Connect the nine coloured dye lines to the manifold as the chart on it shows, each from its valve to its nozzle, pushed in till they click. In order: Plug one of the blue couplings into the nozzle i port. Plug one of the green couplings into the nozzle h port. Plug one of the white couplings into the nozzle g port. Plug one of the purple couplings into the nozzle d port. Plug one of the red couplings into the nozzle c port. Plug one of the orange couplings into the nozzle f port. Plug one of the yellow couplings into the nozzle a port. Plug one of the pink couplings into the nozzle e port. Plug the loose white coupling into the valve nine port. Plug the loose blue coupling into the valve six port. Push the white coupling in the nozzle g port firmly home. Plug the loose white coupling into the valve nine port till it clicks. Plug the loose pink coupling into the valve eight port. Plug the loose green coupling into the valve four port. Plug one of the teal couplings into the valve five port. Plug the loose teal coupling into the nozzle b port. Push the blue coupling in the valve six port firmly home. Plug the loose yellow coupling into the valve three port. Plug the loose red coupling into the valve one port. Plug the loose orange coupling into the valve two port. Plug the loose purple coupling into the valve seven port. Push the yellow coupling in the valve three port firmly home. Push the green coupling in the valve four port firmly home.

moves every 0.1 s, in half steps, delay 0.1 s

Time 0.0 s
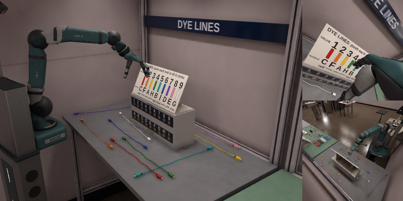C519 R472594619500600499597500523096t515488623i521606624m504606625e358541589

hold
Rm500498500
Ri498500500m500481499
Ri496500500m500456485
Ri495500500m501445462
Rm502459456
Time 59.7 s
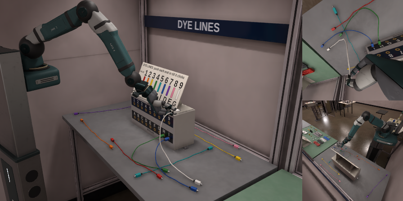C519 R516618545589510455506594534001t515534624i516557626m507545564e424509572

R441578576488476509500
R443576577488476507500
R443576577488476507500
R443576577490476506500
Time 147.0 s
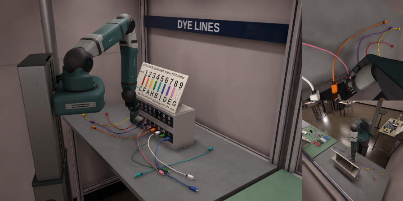C519 R483666611575566510440560552007t520533624i515565626m506545563e462524592

R490456431510516499500t496495501i500502500m500498505
R518460413519534500500t497496500m500500507
R539470400527550498500
R550478394531556495500m500501504
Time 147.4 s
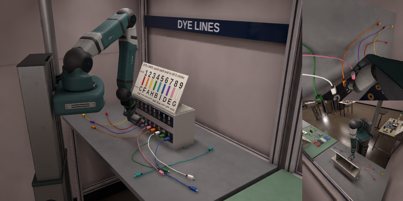C519 R483657595576565503451554568012t516528624i516567626m506542571e464518588

R552482394532558494500
R552490394532560494500m500501502
R552496394533560492500
R552504394532560489500m500500501
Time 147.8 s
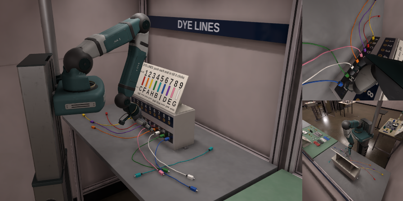C519 R493654573576563485489535593013t516527624i516567626m506544574e481523576

R552512394532560486500
R552520394533558485500
R552526394532558482500
R551534395526552483500
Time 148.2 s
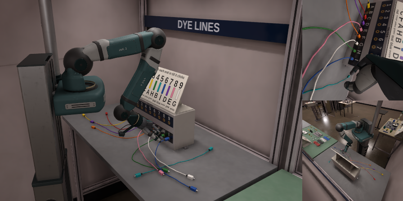C519 R504657550571562468534510594013t516527624i516567626m506543574e497538558

R547544402517544487500
R536554428510530492500
R522556460504516498500
R509536482
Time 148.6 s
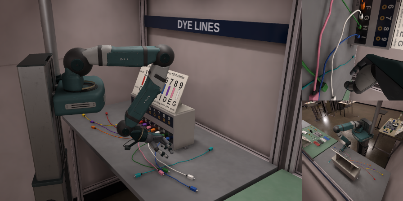C519 R512667532565562456558496581013t516527624i516567626m506543574e505553538

R501514494500502500500
hold
hold
hold
R513492487500504500500t500499500
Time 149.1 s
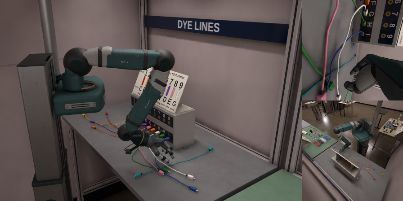C519 R513670531564562455560496580013t516527624i516567626m506543574e505557536

R526484472500510500500
R541480455500516500500
R552478440502518501500
R560482431502520501500
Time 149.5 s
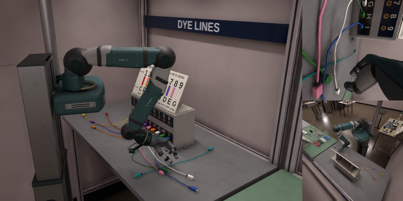C519 R518667525561562451565496576014t515526624i516567626m506543574e506552530

R560494431502520501500
R546516451502514501500
R524534475
R508526491500502500500
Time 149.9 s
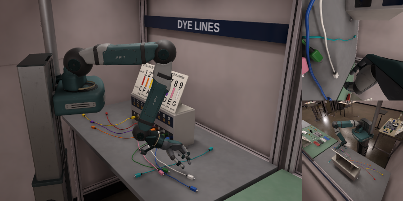C519 R530667512554563444575496566014t515526624i516567626m506543574e506546519

R501510498
hold
hold
hold
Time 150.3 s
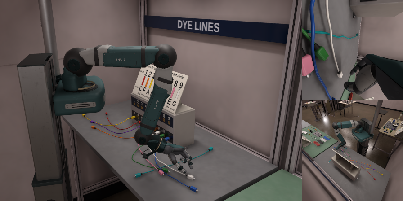C519 R531670511553563443576496565014t515526624i516567626m506543574e506550518

R503518502495496504500
R506536506490492505500
R506538506490492505500
R502530504493494503500t500504500i500494499
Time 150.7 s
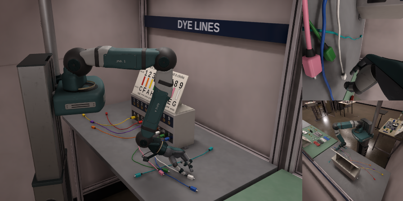C519 R532675511554561442573501568014t515526624i516567626m506543574e506553519

R501522503
R499516502t500504500i500495500
R500508500t499504500i500496500
Ri500496500
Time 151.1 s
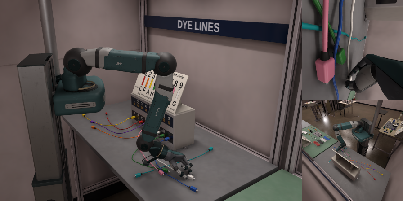C519 R532680512554561442572503569007t516530624i516562625m506543574e506558519

Rt499503500i500495500
R500500500t500501500i500499500
Rt501510497i501491496m500500499
Rt503521492i504481491m500500497
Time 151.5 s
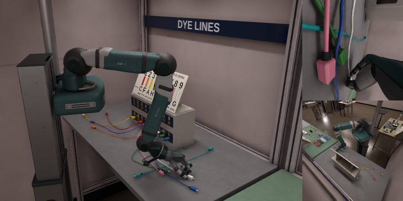C519 R532680512554561442572503569004t515532624i516559626m506543574e506558519

Rt503525490i504477489
Rm500500497
Rt503525489i503475488m500500497
R497504501501500503500t504525489i502474487m500500497
